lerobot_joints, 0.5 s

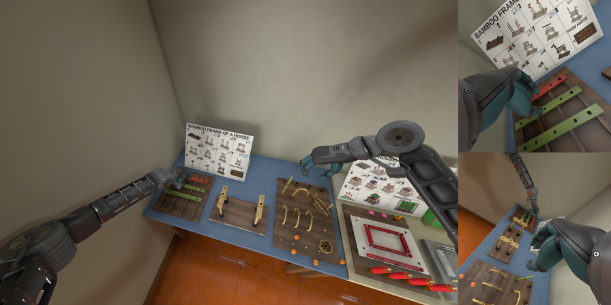R joints 60 54 -43 96 99 -85 -41, 536 -252 419, 0 -1 -100, 24 97 -1, 36, tips 15 21 124, 24 73 126, 7 72 126, -10 40 66. L joints 55 44 -81 70 55 -32 27, 650 293 91, 1 -1 -100, -98 21 -1, 30, tips 15 -25 125, 24 -69 126, 6 -69 125, -10 -40 66. Torso joints 446. Base. Camera 237 7 856, 64 6 -76, 9 -100 0
{"right_j1.pos": 60.3, "right_j2.pos": 54.4, "right_j3.pos": -43.0, "right_j4.pos": 95.8, "right_j5.pos": 99.0, "right_j6.pos": -85.4, "right_j7.pos": -40.6, "right_grip.pos": 37, "right_thumb_x.pos": 14.8, "right_thumb_y.pos": 21.5, "right_thumb_z.pos": 124.3, "right_index_x.pos": 24.1, "right_index_y.pos": 72.5, "right_index_z.pos": 126.0, "right_middle_x.pos": 6.5, "right_middle_y.pos": 72.4, "right_middle_z.pos": 125.6, "right_ring_x.pos": -10.0, "right_ring_y.pos": 40.0, "right_ring_z.pos": 65.6, "left_j1.pos": 55.4, "left_j2.pos": 44.3, "left_j3.pos": -80.8, "left_j4.pos": 70.0, "left_j5.pos": 54.9, "left_j6.pos": -31.9, "left_j7.pos": 26.6, "left_grip.pos": 31, "left_thumb_x.pos": 14.7, "left_thumb_y.pos": -24.6, "left_thumb_z.pos": 124.5, "left_index_x.pos": 23.7, "left_index_y.pos": -69.3, "left_index_z.pos": 125.6, "left_middle_x.pos": 5.8, "left_middle_y.pos": -68.9, "left_middle_z.pos": 125.0, "left_ring_x.pos": -9.7, "left_ring_y.pos": -40.2, "left_ring_z.pos": 66.1, "t1.pos": 445.6, "forward.pos": 0.0, "left.pos": 0.0, "turn_left.pos": 0.0}

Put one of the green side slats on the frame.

{"right_j1.pos": 60.3, "right_j2.pos": 54.4, "right_j3.pos": -43.0, "right_j4.pos": 95.8, "right_j5.pos": 99.0, "right_j6.pos": -85.4, "right_j7.pos": -40.6, "right_grip.pos": 37, "right_thumb_x.pos": 14.9, "right_thumb_y.pos": 21.4, "right_thumb_z.pos": 124.3, "right_index_x.pos": 24.0, "right_index_y.pos": 72.6, "right_index_z.pos": 126.0, "right_middle_x.pos": 6.5, "right_middle_y.pos": 72.4, "right_middle_z.pos": 125.6, "right_ring_x.pos": -10.1, "right_ring_y.pos": 40.0, "right_ring_z.pos": 65.7, "left_j1.pos": 53.8, "left_j2.pos": 40.0, "left_j3.pos": -83.0, "left_j4.pos": 61.1, "left_j5.pos": 55.6, "left_j6.pos": -26.3, "left_j7.pos": 25.5, "left_grip.pos": 31, "left_thumb_x.pos": 14.7, "left_thumb_y.pos": -24.2, "left_thumb_z.pos": 124.6, "left_index_x.pos": 23.6, "left_index_y.pos": -69.4, "left_index_z.pos": 125.6, "left_middle_x.pos": 5.8, "left_middle_y.pos": -68.9, "left_middle_z.pos": 125.0, "left_ring_x.pos": -9.8, "left_ring_y.pos": -40.1, "left_ring_z.pos": 65.7, "t1.pos": 445.7, "forward.pos": 0.0, "left.pos": 0.0, "turn_left.pos": 0.0}
